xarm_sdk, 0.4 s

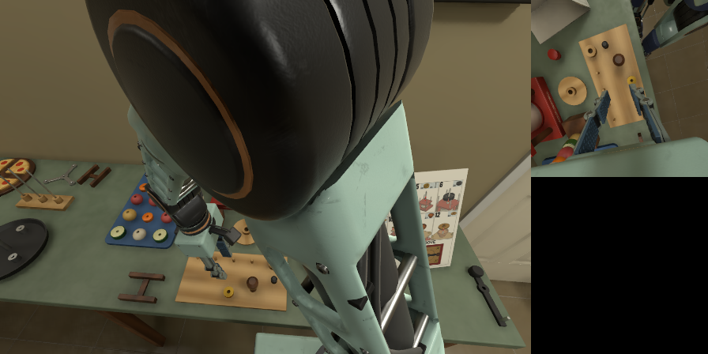R 257 266 126, 1 -17 -99, -100 6 -2, 45. Base. Head 4 46. Camera 0 141 707, 69 5 -72, 7 -100 0
arm.set_servo_cartesian([256.9, 266.1, 125.7, -179.1, -9.6, -93.3])
arm.set_gripper_position(278)
base.move(0.0, 0.0, 0.0)
head.move(4.1, 46.1)

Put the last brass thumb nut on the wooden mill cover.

arm.set_servo_cartesian([226.4, 258.4, 71.6, -179.9, -11.4, -88.0])
